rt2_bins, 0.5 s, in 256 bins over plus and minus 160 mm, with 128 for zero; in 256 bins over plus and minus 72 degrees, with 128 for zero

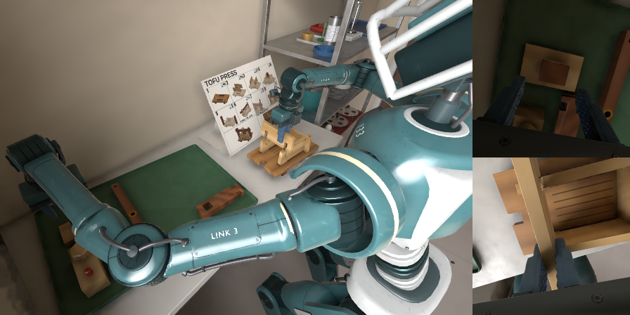R 397 -43 950, 0 0 -100, 7 -100 0, 11. L 508 605 938, 24 1 -97, 5 -100 0, 62. Base. Camera -54 525 1448, 59 -48 -64, -61 -79 3

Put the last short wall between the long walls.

0 128 128 122 128 128 128 254 128 128 128 128 128 128 112 128 128 128
